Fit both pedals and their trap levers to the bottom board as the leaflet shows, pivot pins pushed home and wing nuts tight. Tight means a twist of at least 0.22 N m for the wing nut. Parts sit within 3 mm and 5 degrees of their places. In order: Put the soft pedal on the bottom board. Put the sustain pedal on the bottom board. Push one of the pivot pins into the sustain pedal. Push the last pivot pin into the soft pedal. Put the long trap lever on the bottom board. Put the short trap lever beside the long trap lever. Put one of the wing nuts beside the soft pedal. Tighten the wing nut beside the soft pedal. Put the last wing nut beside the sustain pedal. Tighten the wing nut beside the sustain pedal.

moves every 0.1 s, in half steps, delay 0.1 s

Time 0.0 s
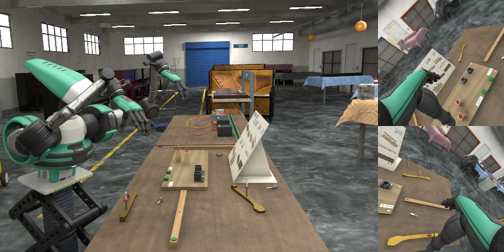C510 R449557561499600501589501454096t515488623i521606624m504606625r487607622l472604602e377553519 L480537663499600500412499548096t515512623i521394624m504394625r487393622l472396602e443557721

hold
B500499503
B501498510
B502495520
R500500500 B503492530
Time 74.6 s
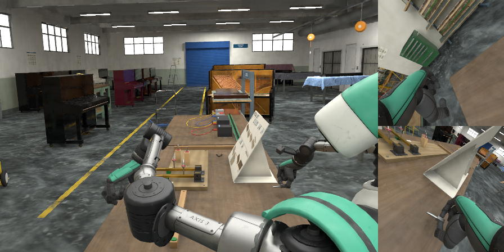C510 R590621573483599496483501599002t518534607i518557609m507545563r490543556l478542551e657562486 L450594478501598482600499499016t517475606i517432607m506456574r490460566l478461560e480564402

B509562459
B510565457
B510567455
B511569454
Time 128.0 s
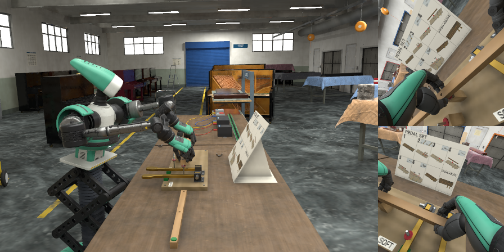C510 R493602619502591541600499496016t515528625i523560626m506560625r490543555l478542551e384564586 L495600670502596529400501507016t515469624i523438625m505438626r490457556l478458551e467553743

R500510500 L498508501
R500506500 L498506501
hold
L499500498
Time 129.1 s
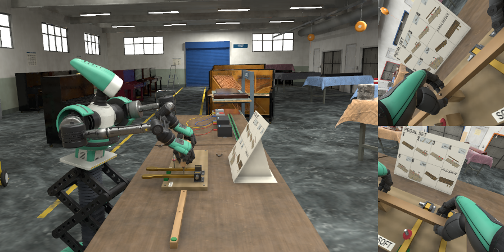C510 R494603619502591541600499496016t515528625i525559626m507560625r490543555l478542551e384565586 L495602670503596529400501507016t515469624i523438625m505438626r490457556l478458551e468554743

Rt500499500i500502500m500502500 Lt500501500i500498500m500498500
R500490500t500498499i500502499m500502499 L498492501t500501500i500498500m500498500
R500476500t500498500i500502500m500502500 L498484501t500502500i500497500m500498500
R500458500t500494500i499509500m500508500r500498502l500499502 L498476501t500506500i500494500m500494500r500501502l500501502
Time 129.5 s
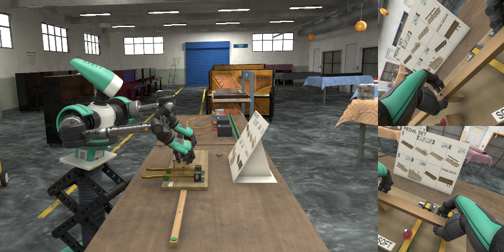C510 R493603619502592540600500495021t515526625i525562626m506562626r490543555l478542551e384565586 L495602670503596529400501508021t515472624i523436625m505436626r490457556l478458551e468554743

R497450500500498500500t500496500m500507500r500499504l500499503 L498470501t500505500i500495500m501495499r500502504
R492446499498484497500t500499500i499506500r500498507l501497504e501482502 L500460500t500503500i500498500r500502507l501502505e494476499
R485450496495466493500t500502500l501499505 L502454499r500500504l501503504
R477454492494452492500i500499499r500500504 L500454500r500500502l501502505
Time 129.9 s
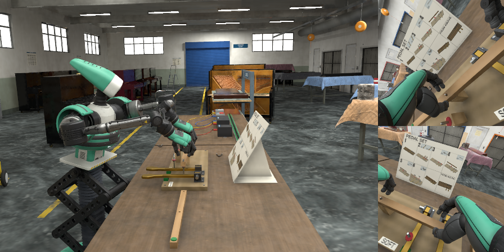C510 R493594619501592540600499499033t515521625i524570626m506569625r490542559l478540554e384562586 L495595670503596529400501507031t515477624i523430625m506430625r490459560l478459553e467551743

R472462491494444492500r500500502l500500503 L500460500r500500502l500501504e492470499
R472464491495442489500r500500502 L500466500i500499500e490466500
R473470489498444490500l500500502 L500474500r500500502e491472501
R477476492499452491500r500500502 L498486501r500500502
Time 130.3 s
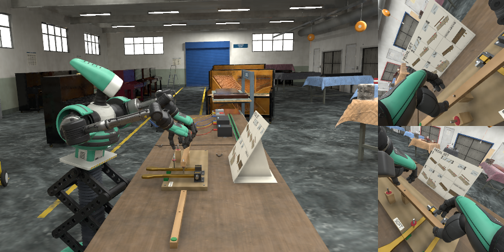C510 R487585617494594535593493536031t515523625i524569625m506570625r490541564l478539558e386562587 L496587670503596529400501507031t514477624i523431625m506430625r490459564l478461559e465545743

R479480495499460491500r500499501
R485482496500470493500r500499501l501500501 Lr500501501
R489486498500478497500 Lr500501501l501500500
hold
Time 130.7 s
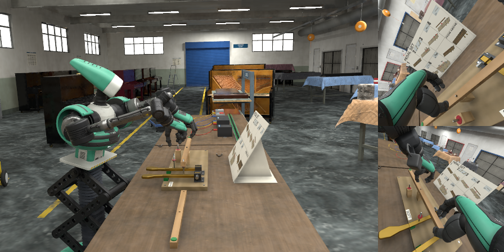C510 R483581616490594532578487562031t515523625i524569625m506570625r490540566l478539559e390562588 L495585670503596529400501507031t514477624i523430625m506430625r490459565l478461559e465544743

R497498500500496500500
hold
hold
hold
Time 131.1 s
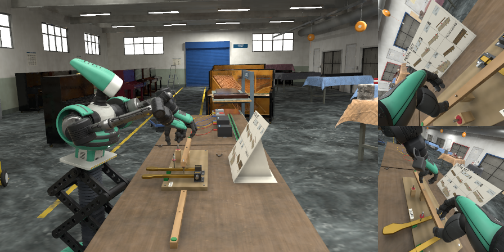C510 R482580615489594531574487566031t515523625i524569625m506570625r490540566l479539560e391562589 L495585670503596529400501507031t514477624i523430625m506430625r490460566l479461559e465544743

hold
hold
R500500500
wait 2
B500499501
B500495503
B500488506
B500481510
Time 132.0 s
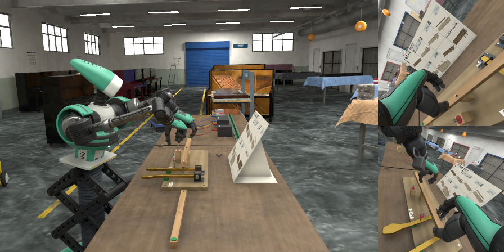C510 R482580615489594531574487566031t515523625i524569625m506570625r490540566l479539560e391562588 L495585670503596529400501507031t514477624i523430625m506430625r490460566l479461559e464544743

B500476513
B501470516
R500500500 B501464519
B501459523
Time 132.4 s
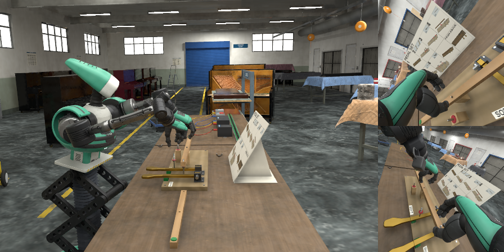C510 R482580610488594531572487569031t515523625i524569625m506570625r490540566l479539560e393562580 L494585666502596529400501504031t514477624i523430625m506430625r490460566l479461559e460544737

B501454525
B501449528
B502445530
B502442532
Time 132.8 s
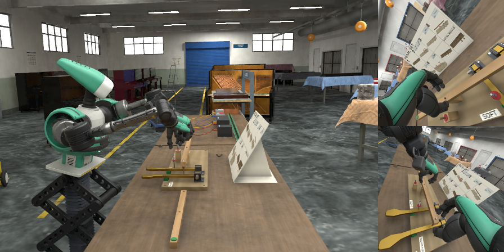C510 R484580601485594530566487574031t515523625i524569625m506570625r490540566l479539560e397562564 L491585657499596529400501496031t514477624i523430625m506430625r490460566l479461559e453544726

B502439533
B502437534
B502435535
B502434536
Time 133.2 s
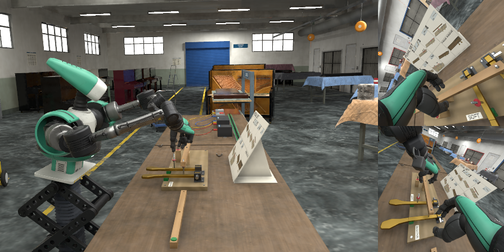C510 R487580589483594528559487580031t515523625i524569625m506570625r490540566l479539560e403562544 L489585645497596529401501487031t514477624i523430625m506430625r490460566l479461559e444544710

B502434537
B503434536
B503435535
B502436535
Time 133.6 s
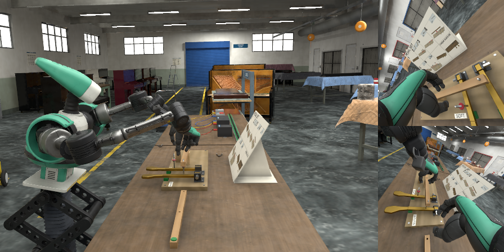C510 R492580574480594526549487586031t515523625i524569625m506570625r490540566l479539560e413562523 L487585631493596529403501475031t514477624i523430625m506430625r490460566l479461559e436544692

B502438534
B502441532
B502444530
B501448529
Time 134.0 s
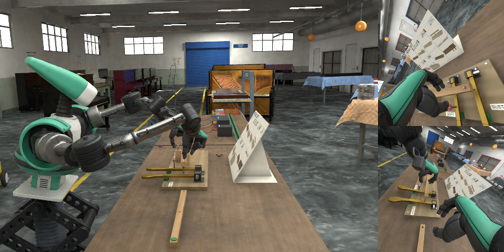C510 R497580564477594524542487590031t515523625i524569625m506570625r490540566l479539560e425562504 L488585620491596528406501467031t514477624i523430625m506430625r490460566l479461559e431544675

B501452526
B501457523
B501462521
B501468518
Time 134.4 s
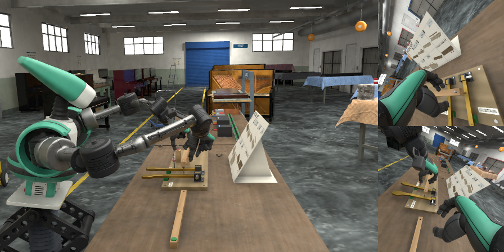C510 R503580555475594522534487593031t515523625i524569625m506570625r490540566l479539560e435562490 L489585609489596527409501459031t514477624i523430625m506430625r490460566l479461559e427544661

B500474514
B500480511
B500486508
B500492504
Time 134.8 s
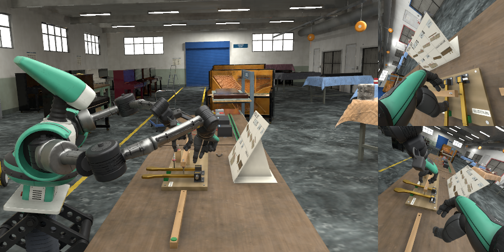C510 R506580551474594521531487594031t515523625i524569625m506570625r490540566l479539560e441562482 L490585605487596527410501456031t514477624i523430625m506430625r490460566l479461559e426544653

hold
hold
hold
hold
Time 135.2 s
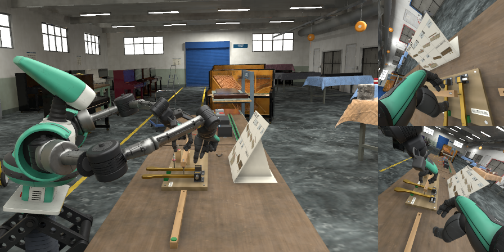C510 R506580550474594521530487595031t515523625i524569625m506570625r490540566l479539560e442562481 L490585604487596527411501455031t514477624i523430625m506430625r490460566l479461559e426544651

hold
R497506495499490498500t500498499i500503500m500503500
R493512493498480497500
R489518491497468495500t500498500i500503500
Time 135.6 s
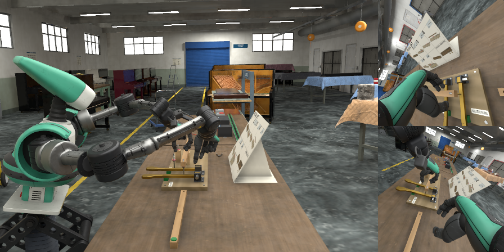C510 R505581550474595519525487596033t515523624i524571625m506571625r490540566l479539560e442562481 L490585604487596527411501455031t514477624i523430625m506430625r490460566l479461559e426544651

R485522486495458493500
R480526482494448492500
R478526479496440491500
R477528477498436490500
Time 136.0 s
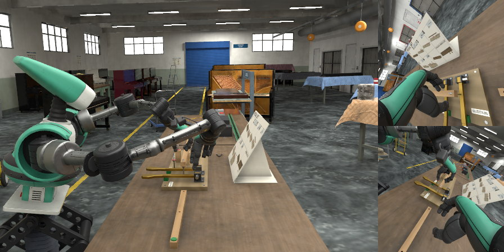C510 R502586546475596508493490599036t515521625i524573625m506572625r490540566l479539560e445563485 L490585604487596527411501455031t514477624i523430625m506430625r490460566l479461559e426544651

R476528476496434488500e514498527
R474528474498434487500e511496519
R474528474499434488500
R473534472502434489500
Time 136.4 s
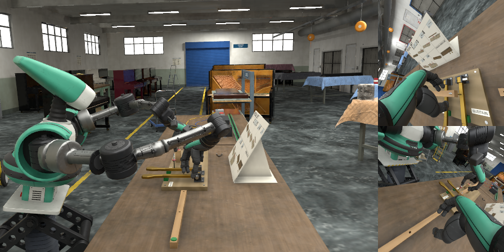C510 R497592540483599497448493585036t515521625i524573625m506573625r490540566l479539560e447564490 L490585604487596527411501455031t514477624i523430625m506430625r490460566l479461559e426544651

R473534472502434489500e498490497
R475536471505434489500e493470490
R475536471505436489500e491466487
R476540473506440491500e490478485
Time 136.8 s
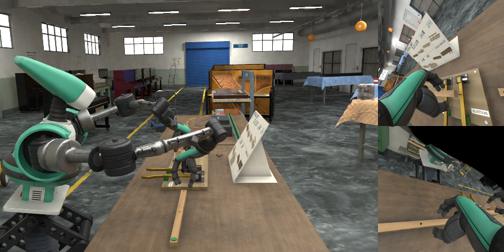C510 R493599534492600494417497556036t515521625i524573625m506573625r490540566l479539560e447562490 L490585604487596527411501455031t514477624i523430625m506430625r490460566l479461559e426544651

R481540477507446493500e491486487
R486538483507454495500
R489536488505462497500e499504496
R493532493503474498500e503500500
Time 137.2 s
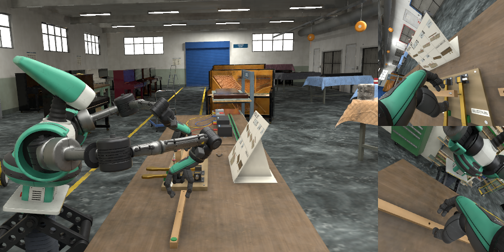C510 R489607530500600497402500520036t515521625i524573625m506573625r490540566l479539560e445559487 L489585604487596527411501455031t514477624i523430625m506430625r490460566l479461559e426544651

R498526497502482499500e498496501
R500514500
hold
hold
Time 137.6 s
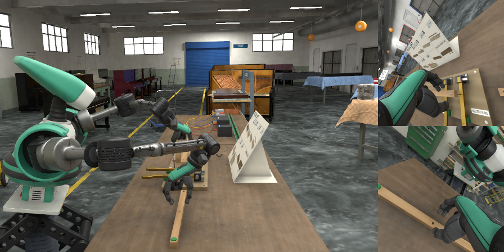C510 R489613528501600499400501506036t515521625i524573625m506573625r490540566l479539560e446559488 L490585604487596527411501455031t514477624i523430625m506430625r490460566l479461559e426544651

hold
R498508501
R497518500502500499500
R497528500
R497534500
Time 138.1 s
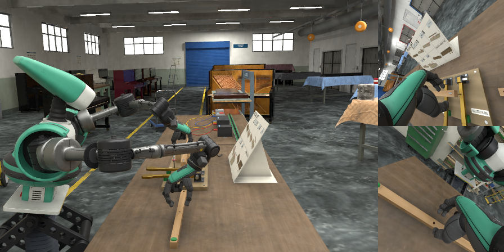C510 R488615529501600499400501506036t515521625i524573625m506573625r490540566l479539560e446560487 L490585604487596527411501455031t514477624i523430625m506430625r490460566l479461559e426544651

R498536501
R500530500
R501522502
R500516500
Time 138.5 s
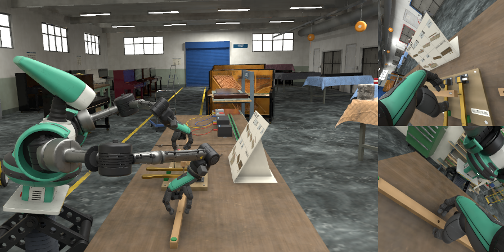C510 R488622529501600500400501506036t515521625i524573625m506573625r490540566l479539560e446563487 L490585604487596527411501455031t514477624i523430625m506430625r490460566l479461559e426544651

hold
hold
hold
R500500503501500502500t500506500i500496500m500495500 L500496500
L500492500
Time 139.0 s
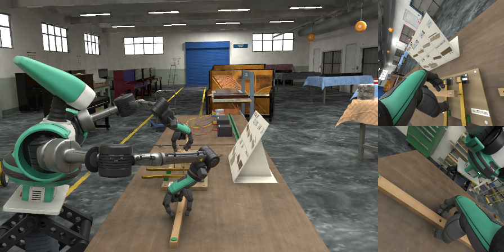C510 R488624529502600500400502506036t515521625i524573625m506573625r490540566l479539560e446564487 L490585604487596527411501455031t514477624i523430625m506430625r490460566l479461559e426544651

Rt500506500i500496500m500495500 L500488500
Rt500505500i500496500m500495500 L498486501
Rt500505500i500496500m500495500 L498484501
Rt500505500i500496500m500495500 L498482501
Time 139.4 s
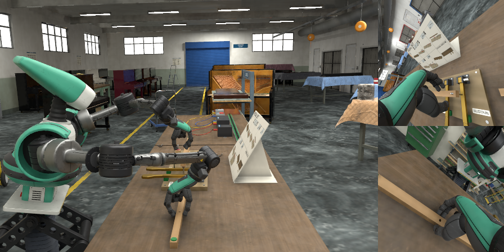C510 R488624529501600500400501506024t515528625i524568625m506567625r490540566l479539560e446564488 L490583604487596527411501455031t514477624i523430625m506430625r490460566l479461559e426543651

Rt500499500i500496500m500495500 L500480500
R500500500i500496500m500500499 L500480500
Ri500495500m500500499 L499478498e495486496
Ri500498500e501494502 L499476498e494478495
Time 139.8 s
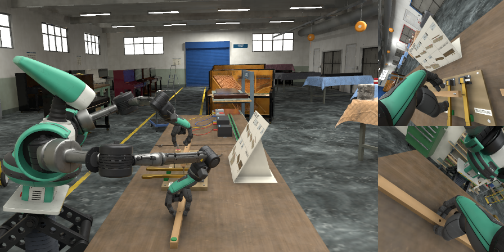C510 R488624529501600500400501506020t515528625i524563625m507563626r490540566l479539560e446564488 L490580604487596526411500455031t514477624i523430625m506430625r490460566l479461559e425541651

Rt501515496i499495498m499493498r500500499l500500499 L500478500e491476494
R500496500t503528490i498490496m499487495r500500497l500500497 L501478502e491478497
R498492501t504536485i497485494m499483493 L500484500e493486497
R500480500i498485494r500500497 L500482500
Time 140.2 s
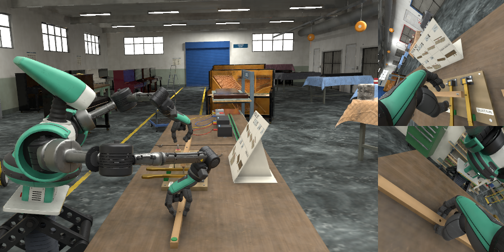C510 R488624529501600500400501506016t515530624i523562625m506562625r490540564l479539558e446563488 L490575604487596527411501455031t514477624i523430625m506430625r490460566l479461559e424537649

R500470500t504533486i498484494r500500497l501501498 L498486501
R500460500500502500500l501501498 L497486500
R500454503500506500500r500500497l501501498 L499488498
R500450503498510501500t503532486r500501497l500500498 L500490500
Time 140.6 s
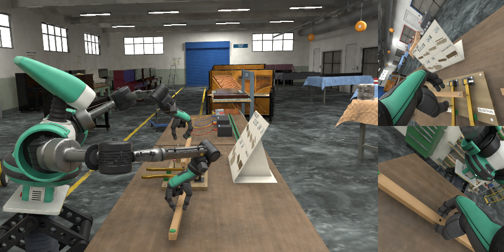C510 R489619529501600500400501506016t515531624i524562625m506562625r490540561l479540555e446562487 L490572604487596526411501455031t514477624i523430625m506430625r490460566l479461559e423535649

R500450510498518501500 L500492500
R501454519500526500500r500501497l500500498e497480500 L498492501
R503456525500532500500
R502456530500536500500
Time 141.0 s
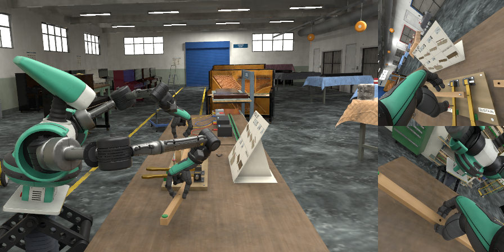C510 R489608532501600500402501521016t515531624i524562625m506562625r490541558l479540553e445558487 L490570604487596527411501455031t514477624i523430625m506430625r490460566l479461559e423535648

R504458537500542500500r500501499l500501499 L499500498
R506460540500544500500
R506462544500546500500
R508462546502548499500m499483492r499501499l500501499e495482496
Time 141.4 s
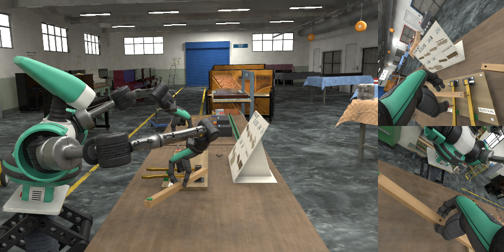C510 R490599540500600499413500549016t515531624i524562625m506562625r490542557l478541552e445556487 L490570604487596527411501455031t514477624i523430625m506430625r490460566l479461559e423535648

R508464546502550499500e494478495
R506466544500550500500
R504468544500550500500
R505468543502550499500
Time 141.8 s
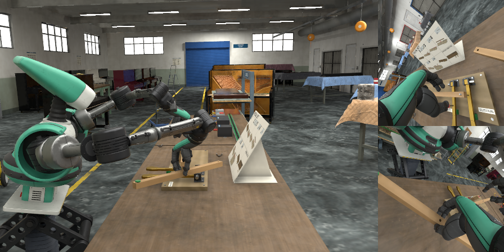C510 R491592550500600499436501577016t515531624i524562625m506562625r490543556l478542551e444552486 L490570604487596527411501455031t514477624i523430625m506430625r490460566l479461559e423535648

R506470540502546499500
R505472535500542500500
R503474529500536500500
R503478525502530499500e492484496
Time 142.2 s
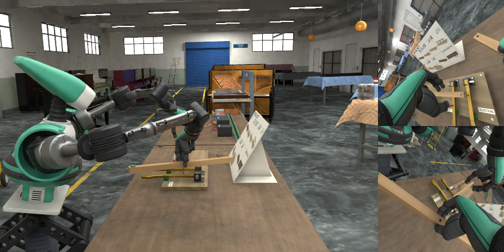C510 R492587557499600499461501592016t515531624i524562625m506562625r490543556l478542551e442550485 L490570604487596527411501455031t514477624i523430625m506430625r490460566l479461559e423535648

R502482520502522499500e493484497
R502486513500516500500
R500492507500508500500
hold
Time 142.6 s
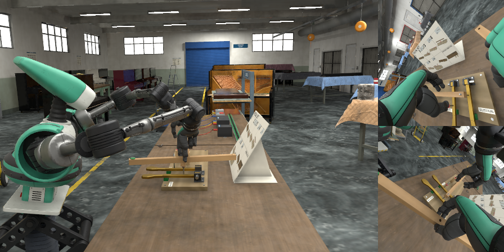C510 R493583562499600499478501598016t515531624i524562625m506562625r490543556l478542551e441547484 L490570604487596527411501455031t514477624i523430625m506430625r490460566l479461559e423535648

hold
hold
B500502500
B499508500
B499517500
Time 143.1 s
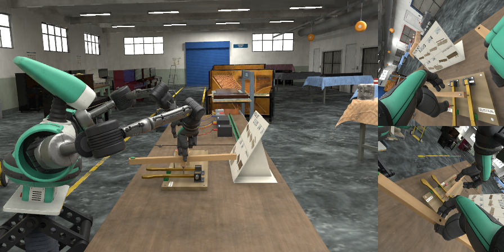C510 R493583562499600499479500598016t515531624i524562625m506562625r490543556l478542551e441547484 L490570604487596527411501455031t514477624i523430625m506430625r490460566l479461559e423535648

B498527500
B497536501
B496543501
B496550500
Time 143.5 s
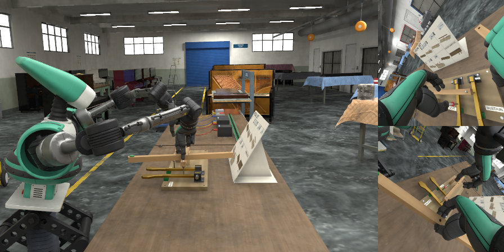C510 R491583571499600500478500598016t515531624i524562625m506562625r490543556l478542551e438547494 L487570614487595527411501455031t514477624i523430625m506430625r490460566l479461559e420535658

B496556500
B495561500
B495564501
B494567500
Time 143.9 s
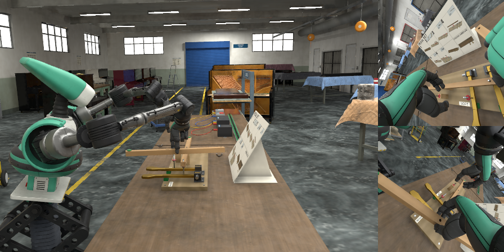C510 R484583594499600500478500598016t515531624i524562625m506562625r490543556l478542551e432547516 L480570636487596527411501455031t514477624i523430625m506430625r490460566l479461559e414535680

B494567500
B495566500
B495564501
B495560501
